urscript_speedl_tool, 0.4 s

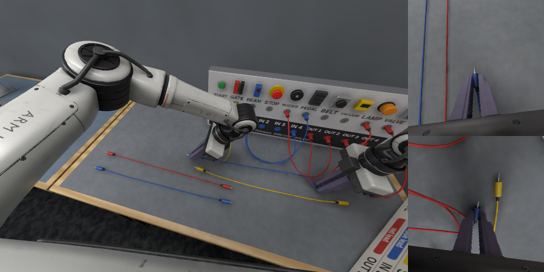R 401 485 188, -11 99 4, -27 1 -96, 11. L -37 468 305, -53 84 12, 24 1 97, 12. Base. Head 6 49. Camera 507, 0 76 65, 100 0 0

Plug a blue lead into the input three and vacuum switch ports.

speedl(in_tool([0.001, 0.002, 0.004, 0.00, 0.00, -0.03]), a=5) # right
rq_move(254) # right
speedl(in_tool([0.000, 0.000, 0.000, 0.00, 0.00, 0.00]), a=5) # left
rq_move(255) # left
set_base([0.000, 0.000, 0.000])
set_head([0.00, 0.00])
